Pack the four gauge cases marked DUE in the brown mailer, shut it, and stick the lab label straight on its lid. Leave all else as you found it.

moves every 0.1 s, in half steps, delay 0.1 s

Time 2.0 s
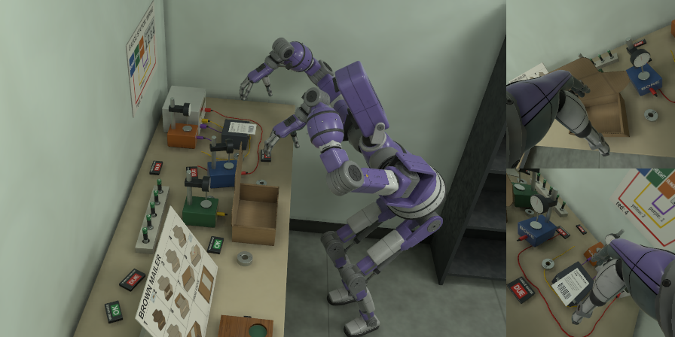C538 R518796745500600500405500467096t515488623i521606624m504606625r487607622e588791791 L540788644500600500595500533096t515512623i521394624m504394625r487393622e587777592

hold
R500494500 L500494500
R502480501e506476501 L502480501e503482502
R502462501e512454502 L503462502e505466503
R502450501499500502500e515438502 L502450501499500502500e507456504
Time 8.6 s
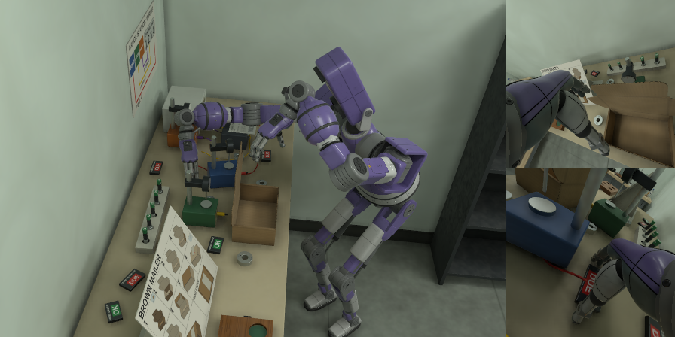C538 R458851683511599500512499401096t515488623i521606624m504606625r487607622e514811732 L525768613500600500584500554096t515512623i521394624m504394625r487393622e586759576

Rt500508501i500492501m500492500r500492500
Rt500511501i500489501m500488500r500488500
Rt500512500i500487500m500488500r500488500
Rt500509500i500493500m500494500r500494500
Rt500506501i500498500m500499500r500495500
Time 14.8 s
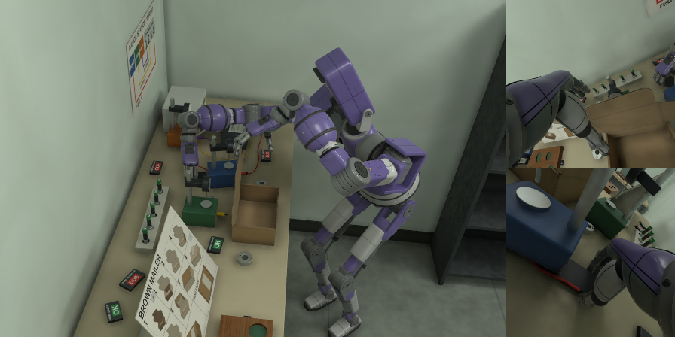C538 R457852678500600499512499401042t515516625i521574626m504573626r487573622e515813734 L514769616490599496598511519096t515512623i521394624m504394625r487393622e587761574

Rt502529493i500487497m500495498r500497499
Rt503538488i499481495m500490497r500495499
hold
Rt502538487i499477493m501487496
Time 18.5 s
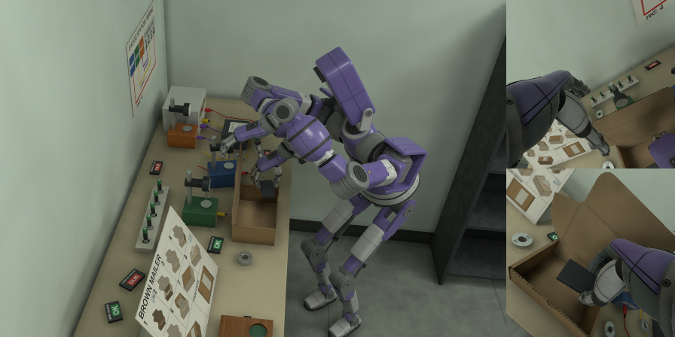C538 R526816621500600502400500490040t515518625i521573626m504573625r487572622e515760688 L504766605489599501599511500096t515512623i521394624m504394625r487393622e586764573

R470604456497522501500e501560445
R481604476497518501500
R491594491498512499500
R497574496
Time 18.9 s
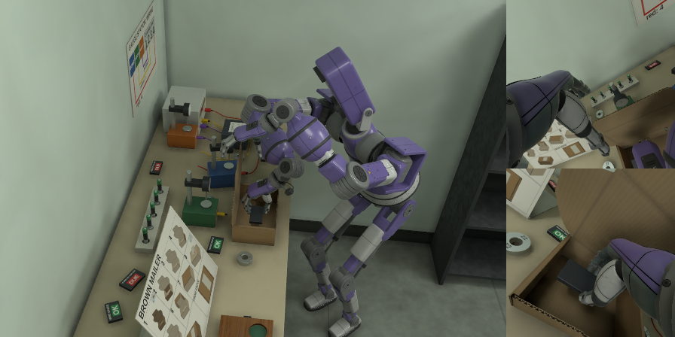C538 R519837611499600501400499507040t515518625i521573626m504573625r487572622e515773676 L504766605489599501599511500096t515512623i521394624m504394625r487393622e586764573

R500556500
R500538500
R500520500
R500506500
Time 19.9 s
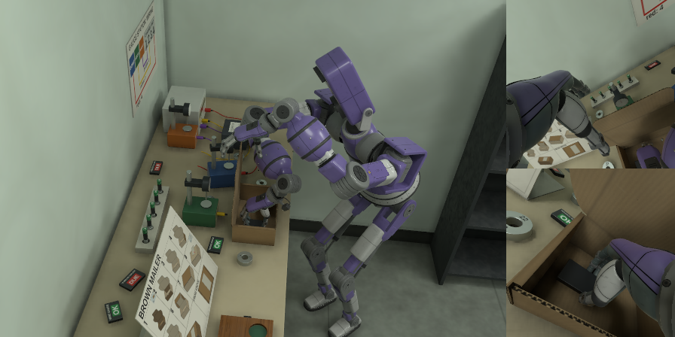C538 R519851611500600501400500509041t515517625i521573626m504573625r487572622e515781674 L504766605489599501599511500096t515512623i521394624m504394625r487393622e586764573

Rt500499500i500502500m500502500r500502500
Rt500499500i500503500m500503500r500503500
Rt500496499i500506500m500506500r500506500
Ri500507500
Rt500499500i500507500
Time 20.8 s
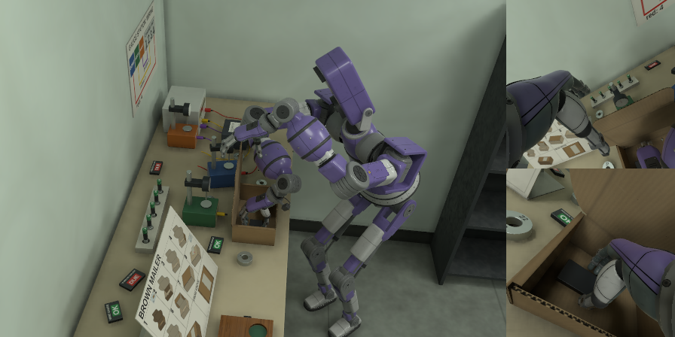C538 R519851611500600501400500509053t515513624i521582625m504580625r487580622e515781674 L504766605489599501599511500096t515512623i521394624m504394625r487393622e586764573

R504416509t500501500i500497500e502448517
R506398522e502434529
R514400549e505416549
R522402574e504418566
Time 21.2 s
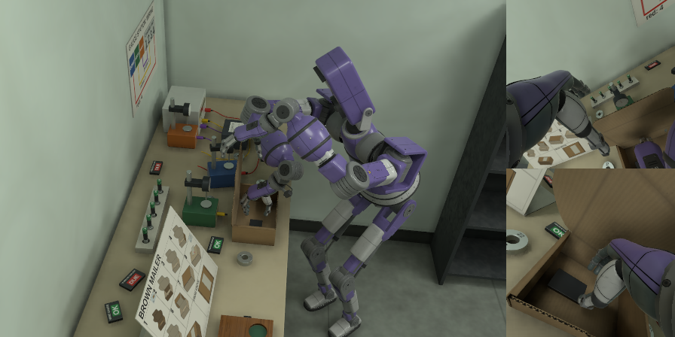C538 R520835613500600500400500509051t515514624i521580625m504580625r487580622e515771678 L504766605489599501599511500096t515512623i521394624m504394625r487393622e586764573

R526410593
R526418597
R518424602
R508428608
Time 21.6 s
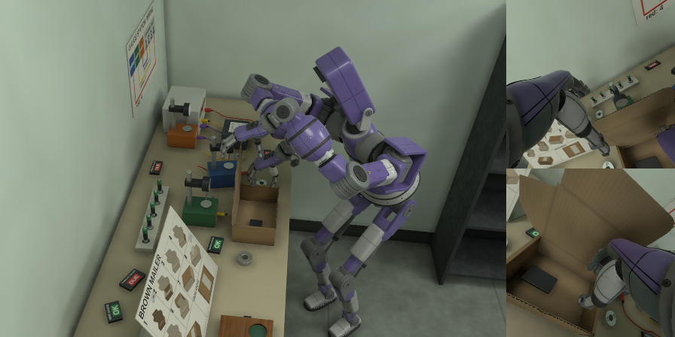C538 R525815631500600500400500509051t515514624i521580625m504580625r487580622e515757694 L504766605489599501599511500096t515512623i521394624m504394625r487393622e586764573

R493432606
R478434605e515492621
R462442605503502499500
R448448609
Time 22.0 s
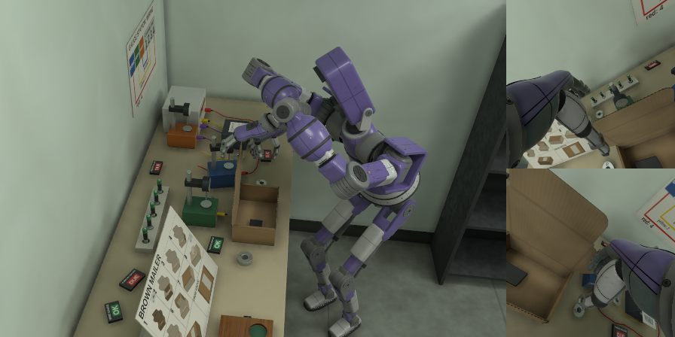C538 R524800653500600500400500509051t515514624i521580625m504580625r487580622e517753718 L504766605489599501599511500096t515512623i521394624m504394625r487393622e586764573

R436458606
R424466602
R412482588
R395496577
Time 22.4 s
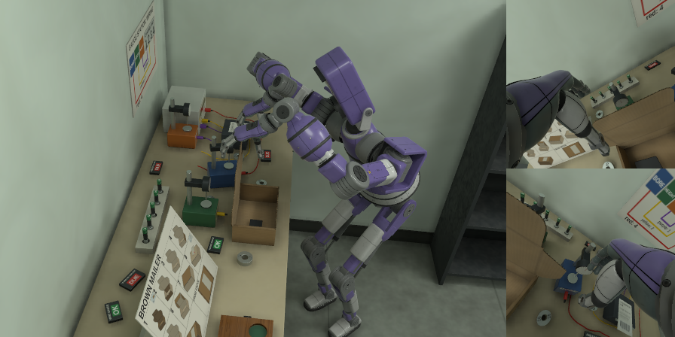C538 R513791673500600500400500509051t515514624i521580625m504580625r487580622e522762744 L504766605489599501599511500096t515512623i521394624m504394625r487393622e586764573

R383518558
R381538536499502502500
R380556518
R381564504e491516492
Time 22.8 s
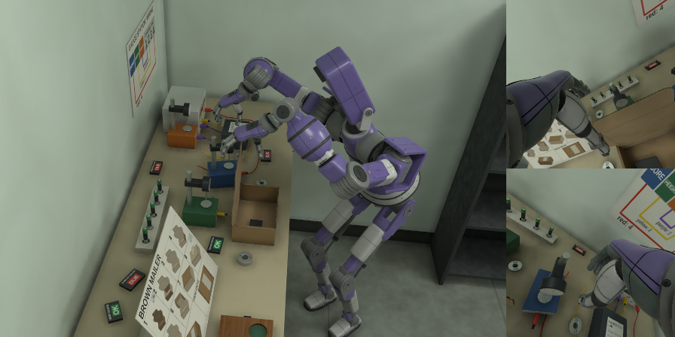C538 R487793688501600500400501510051t515514624i521580625m504580625r487580622e525773755 L504766605489599501599511500096t515512623i521394624m504394625r487393622e586764573

R381568495
R386566491
R386568491
R386568491
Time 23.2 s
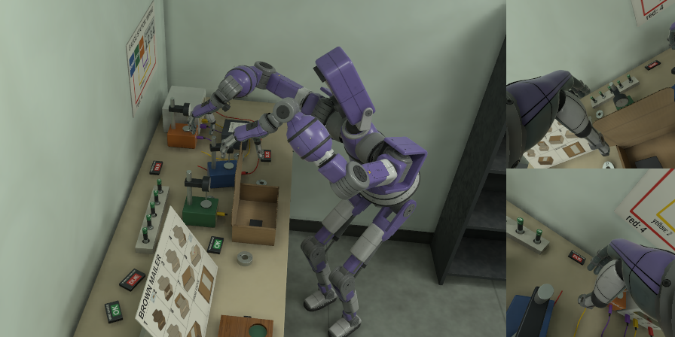C538 R463807689501600500401501510051t515514624i521580625m504580625r487580622e522776751 L504766605489599501599511500096t515512623i521394624m504394625r487393622e586764573

R383568492
R384564495e466508438
R391560494
R405550493500500504500
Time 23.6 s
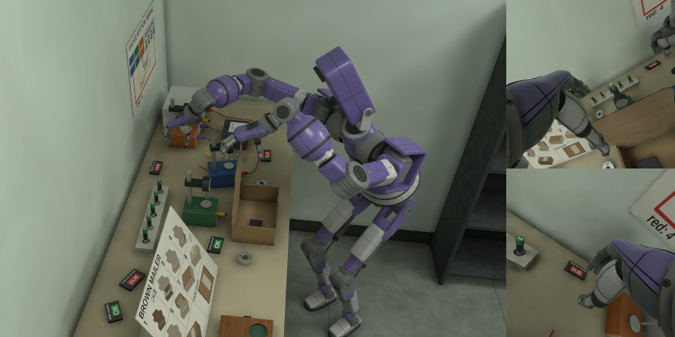C538 R438821688501600500401501510051t515514624i521580625m504580625r487580622e515778740 L504766605489599501599511500096t515512623i521394624m504394625r487393622e586764573

R442532493
R478512494
hold
hold
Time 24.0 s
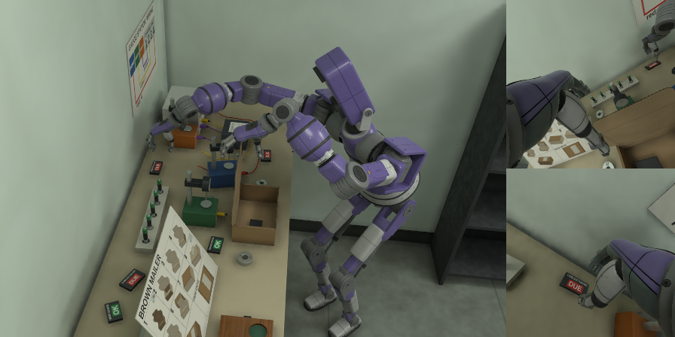C538 R425827688500600500401500510051t515514624i521580625m504580625r487580622e511781730 L504766605489599501599511500096t515512623i521394624m504394625r487393622e586764573

hold
hold
R497502496
hold
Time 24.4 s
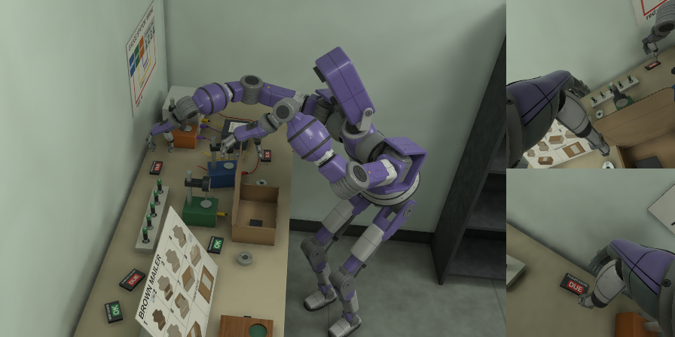C538 R425827687500600500401500510051t515514624i521580625m504580625r487580622e511781730 L504766605489599501599511500096t515512623i521394624m504394625r487393622e586764573

R499500497
hold
hold
R483540502500496500500t500494500i500506500m500505500r500506500
R469580506500492500500m500506500
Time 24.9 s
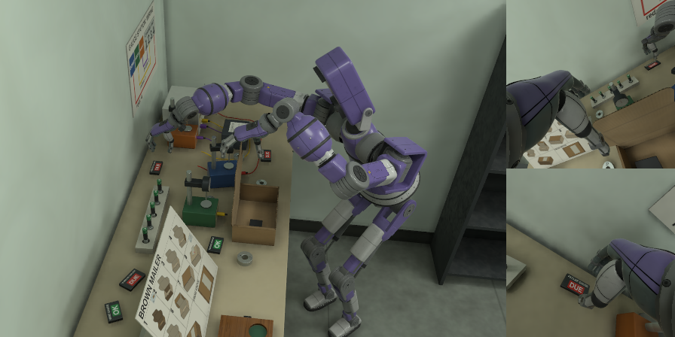C538 R425828687499600500401499510051t515514624i521580625m504580625r487580622e511781730 L504766605489599501599511500096t515512623i521394624m504394625r487393622e586764573

R466594508500492500500
R472584509500492500500
R485568506t500499500e496526482
R496552503
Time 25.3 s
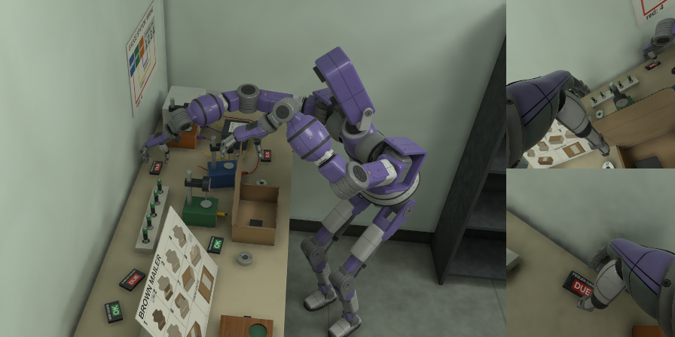C538 R419845688500600500400500505062t515509624i521585625m504586625r487586622e509789724 L504766605489599501599511500096t515512623i521394624m504394625r487393622e586764573

R500528500
hold
hold
hold
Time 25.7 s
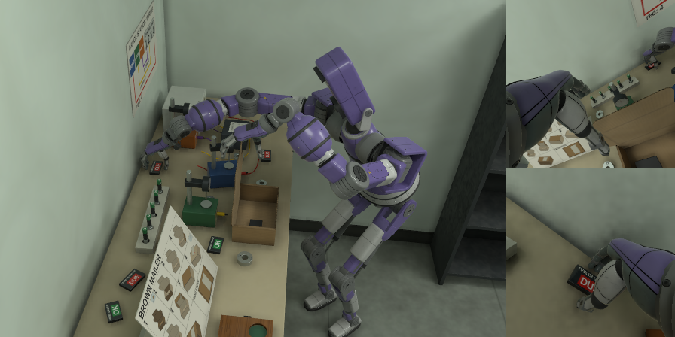C538 R418852689500600500400500504063t515508624i521585625m504586625r487586622e508791723 L504766605489599501599511500096t515512623i521394624m504394625r487393622e586764573

hold
hold
R501500503
hold
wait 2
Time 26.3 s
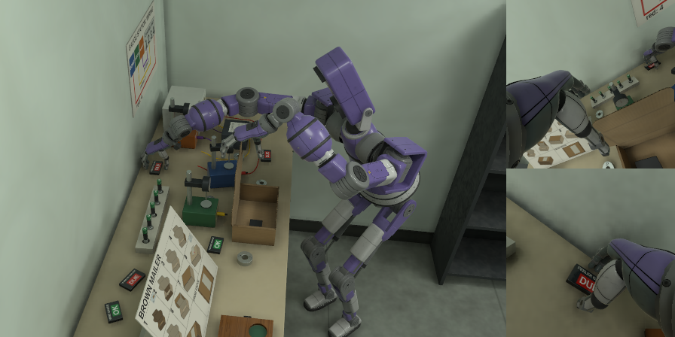C538 R418852689500600500400500504063t515508624i521585625m504586625r487586622e509791724 L504766605489599501599511500096t515512623i521394624m504394625r487393622e586764573

Rt500507500i500494500m500494500r500495500
Rt500512500i500489500m500489500r500489500
Rt500512500i500488500m500488500r500488500
Rt500511500i500488500m500488500r500488499
Rt500508500i500495500m500495500r500494499
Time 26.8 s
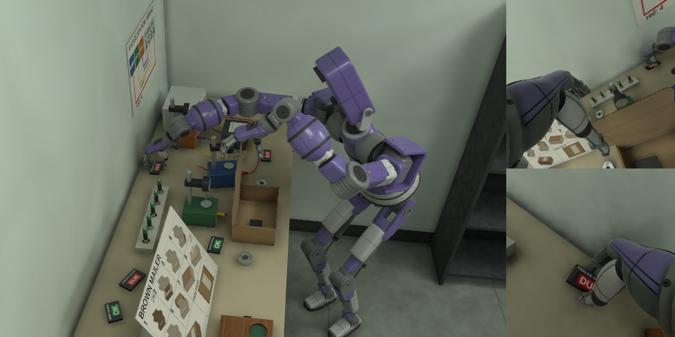C538 R418852689500600500400500504040t515519624i521574626m504574625r487575622e509791724 L504766605489599501599511500096t515512623i521394624m504394625r487393622e586764573

Rt500498500i500499500m500499500r500495500
Rt501512497i499493498m500497498r500499500
Rt502526492i499485496m500493497r500497499
Rt503536487i499480494m500490496r501495499
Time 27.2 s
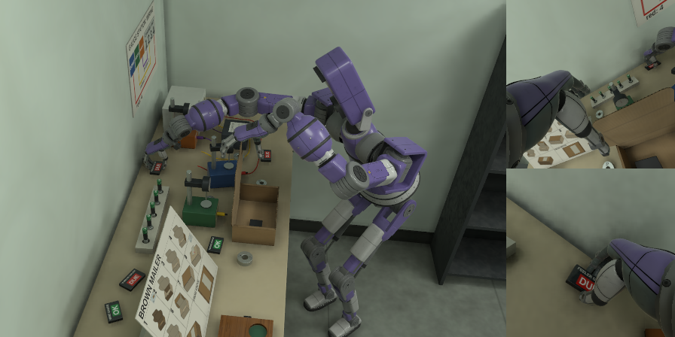C538 R418852689500600500400500504037t515520624i521572626m504572625r487570622e509791724 L504766605489599501599511500096t515512623i521394624m504394625r487393622e586764573

Rt503534488m500490497
Rt503535488i500478494m500488497
hold
Rt501533489i500479494m501489497
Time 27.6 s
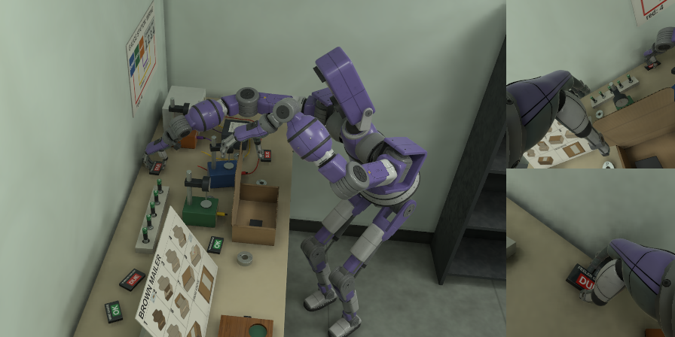C538 R418852689500600500400500504034t516522624i521571625m504571625r488570622e509791724 L504766605489599501599511500096t515512623i521394624m504394625r487393622e586764573

Rt501530490i499481495m501491497r500496499
Rt500527492i499483496m501492498
R500484500t500524493i499485496m500493498r500497499
R503458499t499523494i500486496
R503422499t499521495i500487497m500494498
